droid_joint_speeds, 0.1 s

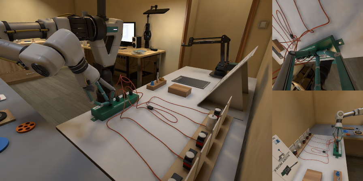R joints 103 95 -106 117 -65 71 -15, 371 -283 52, -1 52 -85, -87 -43 -25, 7, tips 0 -13 198, 2 1 198, -12 7 198. Torso joints 253. Camera 822 -641 358, -58 71 -40, 77 64 1

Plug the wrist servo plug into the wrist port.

[0.00, 0.00, 0.00, 0.00, 0.00, 0.00, 0.00, 1.00, 0.010, -0.070, 0.015, 0.000, 0.000, 0.000, -0.077, 0.090, 0.042, 0.000]
